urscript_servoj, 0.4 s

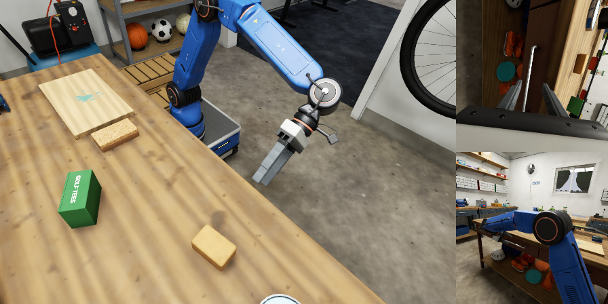R joints 3 24 84 -52 76 12, 1022 -322 123, 1 -76 -65, 1 -65 76, 56. Camera 1265 -701 691, -49 48 -73, 67 74 4
servoj([0.0566, 0.4115, 1.4715, -0.9065, 1.3181, 0.2039])
rq_move(143)

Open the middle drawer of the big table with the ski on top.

servoj([0.0643, 0.4147, 1.4748, -0.9087, 1.3102, 0.2039])
